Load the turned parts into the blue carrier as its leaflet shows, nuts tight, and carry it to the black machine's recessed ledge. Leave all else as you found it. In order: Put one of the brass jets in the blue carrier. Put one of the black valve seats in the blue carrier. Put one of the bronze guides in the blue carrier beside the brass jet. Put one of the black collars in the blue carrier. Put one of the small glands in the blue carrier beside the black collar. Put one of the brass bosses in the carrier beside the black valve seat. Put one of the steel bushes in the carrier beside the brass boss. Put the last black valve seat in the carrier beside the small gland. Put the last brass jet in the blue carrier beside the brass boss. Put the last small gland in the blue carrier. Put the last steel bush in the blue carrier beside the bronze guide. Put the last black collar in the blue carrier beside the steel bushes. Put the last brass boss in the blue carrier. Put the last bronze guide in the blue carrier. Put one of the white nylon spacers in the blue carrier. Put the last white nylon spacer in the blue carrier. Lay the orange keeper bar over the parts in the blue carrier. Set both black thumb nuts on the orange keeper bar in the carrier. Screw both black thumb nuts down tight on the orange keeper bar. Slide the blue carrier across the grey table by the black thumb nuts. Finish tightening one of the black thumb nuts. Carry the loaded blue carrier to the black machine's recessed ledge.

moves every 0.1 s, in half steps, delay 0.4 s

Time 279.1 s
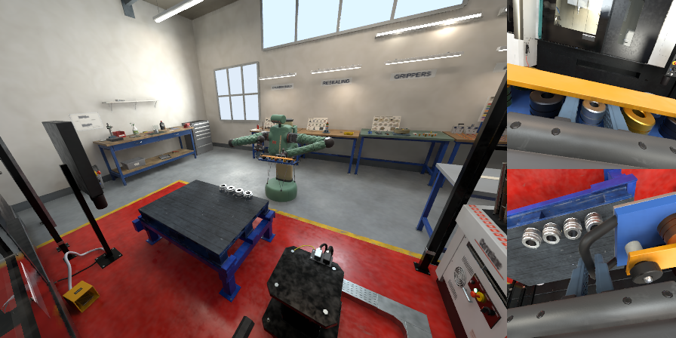C523 R500664715473587458585500447012e423640819 L552660681447492416415501553031e701626707

hold
hold
hold
hold
hold
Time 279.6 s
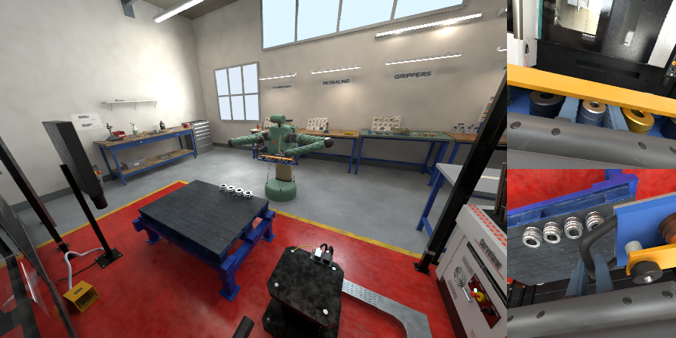C523 R499664716473587458585500447012e421640820 L552660681447492415415501553031e699626707

R501496503500500500500 L501496506500500500500
L501496506 B501498500
B503494500
B504491500
R495496504 B505488500
